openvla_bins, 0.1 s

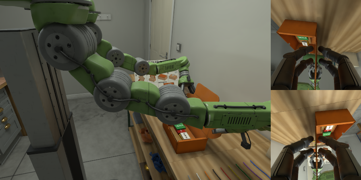R 369 169 669, -17 37 91, -99 -2 -17, 10, tips 18 -13 147, 18 14 147, -18 13 147, -18 -14 147. L 327 56 922, 3 94 -34, 99 2 17, 10, tips 19 13 146, 18 -14 147, -18 -14 147, -18 16 146. Base. Camera 1464, -2 -91 -42

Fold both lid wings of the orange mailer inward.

128 128 128 128 128 128 3 128 129 128 128 127 128 128 127 128 128 129 128 128 128 128 128 128 128 3 128 127 128 128 129 128 128 129 128 128 127 128 128 128 128
